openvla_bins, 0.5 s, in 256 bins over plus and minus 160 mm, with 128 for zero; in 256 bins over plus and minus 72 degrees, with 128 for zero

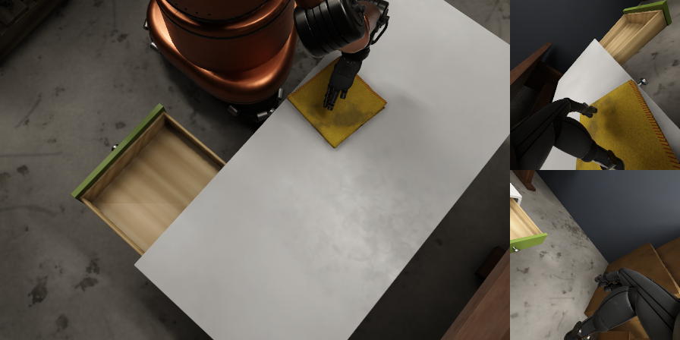R -500 -392 1136, 4 27 96, -66 73 -18, 81, tips 13 -10 103, 18 89 104, 3 90 105, -11 90 102. L 196 -196 1277, 4 28 96, 40 -88 24, 79, tips 12 7 104, 20 -84 106, 6 -85 105, -9 -34 56. Camera 1678, -3 -27 -96

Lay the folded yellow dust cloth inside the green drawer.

128 128 128 128 128 128 255 128 128 128 128 128 128 128 128 128 128 128 128 129 135 151 127 128 128 251 128 128 128 128 128 128 128 128 128 128 128 128
